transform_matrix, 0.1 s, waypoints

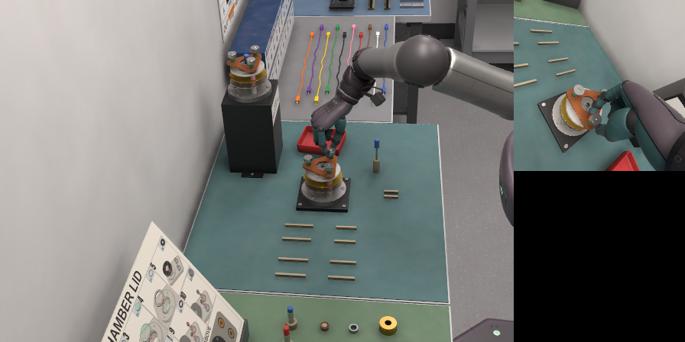R 557 -86 124, 0 0 -100, 83 56 0, 0, tips 4 35 124, 27 56 125, 7 45 69, -10 42 62, -21 41 55. Base. Camera 308 1378 1180, 23 -77 -60, -97 -23 -8
matrix: -0.563 0.826 -0.001 0.557 0.826 0.563 0.001 -0.086 0.002 0.000 -1.000 0.124; gripper: 0.000; thumb: 0.004 0.035 0.124; index: 0.027 0.056 0.125; middle: 0.007 0.045 0.069; ring: -0.010 0.042 0.062; little: -0.021 0.041 0.055
base: 0.000 0.000 0.000

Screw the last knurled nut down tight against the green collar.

matrix: -0.558 0.830 -0.004 0.557 0.830 0.558 0.004 -0.086 0.006 -0.001 -1.000 0.125; thumb: 0.012 0.041 0.124; index: 0.024 0.048 0.123; middle: 0.007 0.044 0.068; ring: -0.010 0.041 0.062
base: 0.000 0.000 -0.001
